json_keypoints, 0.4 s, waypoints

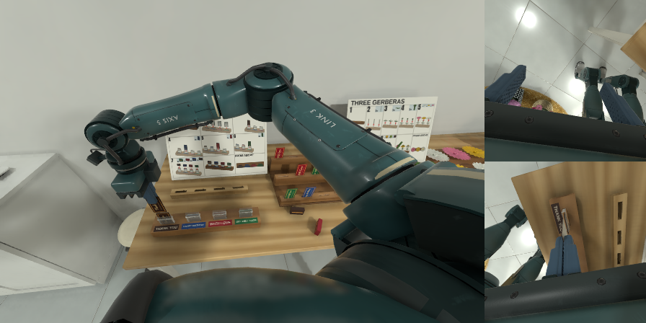R 446 54 165, -2 1 -100, 92 -39 -2, 0. L 352 378 213, 0 0 -100, 0 -100 0, 110. Base. Head -28 42. Camera 103 -39 533, 65 -35 -67, -47 -88 0
{"right": {"points": [448.3, 52.5, 285.4, 436.5, 57.5, 165.7, 454.9, 49.8, 165.2]}, "left": {"points": [351.4, 378.5, 332.9, 351.7, 313.1, 213.0, 351.7, 443.1, 212.7]}, "base": [0.0, 0.0, 0.000], "head": [-0.490, 0.734]}

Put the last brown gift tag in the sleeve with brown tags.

{"right": {"points": [447.4, 52.2, 270.8, 435.5, 57.1, 151.0, 454.0, 49.4, 150.6]}, "base": [-0.1, 0.0, 0.000]}
